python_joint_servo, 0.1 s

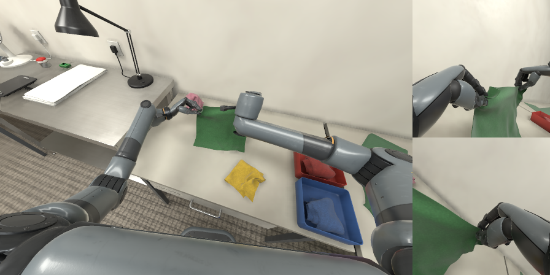R joints 53 49 -65 111 11 -89 81, 632 -134 997, 28 -23 -93, 93 -19 32, 0, tips 19 46 121, 24 57 125, 6 44 123, -14 43 56. L joints 24 22 -2 77 108 -58 -25, 646 101 959, -5 -94 -33, -85 21 -49, 0, tips 16 -38 125, 24 -52 125, 6 -49 124, -14 -43 56. Torso joints 672. Base. Head 6 52. Camera 125 8 1420, 61 6 -79, 10 -99 0
right.servo_j([0.923, 0.852, -1.129, 1.946, 0.198, -1.559, 1.416])
right.gripper.move(0.000)
right.move_thumb(0.019, 0.046, 0.121)
right.move_index(0.024, 0.057, 0.125)
right.move_middle(0.006, 0.044, 0.123)
right.move_ring(-0.014, 0.043, 0.056)
left.servo_j([0.424, 0.384, -0.035, 1.344, 1.887, -1.010, -0.432])
left.gripper.move(0.000)
left.move_thumb(0.016, -0.038, 0.125)
left.move_index(0.024, -0.052, 0.125)
left.move_middle(0.006, -0.049, 0.124)
left.move_ring(-0.014, -0.043, 0.056)
torso.move(0.672)
base.move(0.000, 0.000, 0.000)
head.move(0.104, 0.908)

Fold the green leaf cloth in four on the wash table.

right.servo_j([0.906, 0.847, -1.146, 1.889, 0.153, -1.459, 1.423])
right.move_thumb(0.022, 0.074, 0.105)
right.move_index(0.022, 0.037, 0.116)
right.move_middle(0.006, 0.031, 0.113)
right.move_ring(-0.013, 0.043, 0.056)
left.servo_j([0.459, 0.374, -0.036, 1.272, 1.868, -1.017, -0.506])
left.move_thumb(0.023, -0.080, 0.102)
left.move_index(0.022, -0.028, 0.114)
left.move_middle(0.006, -0.032, 0.113)
left.move_ring(-0.013, -0.042, 0.057)
head.move(0.102, 0.907)
